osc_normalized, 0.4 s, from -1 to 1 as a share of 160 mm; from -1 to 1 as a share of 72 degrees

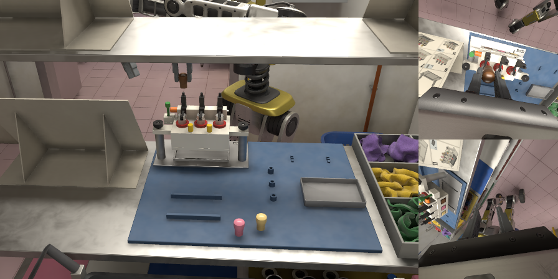R 364 -242 1055, -2 47 -88, -13 -88 -46, 36. L 415 65 1149, -1 1 -100, -62 78 1, 26. Base. Camera 1169 859 1637, -62 -57 -54, -67 74 -2

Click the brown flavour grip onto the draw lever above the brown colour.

[0.000, 0.000, 0.000, 0.000, 0.000, 0.000, 0.35, -0.048, -0.060, -0.108, 0.000, 0.000, 0.000, 0.99, 0.000, 0.000, 0.000]
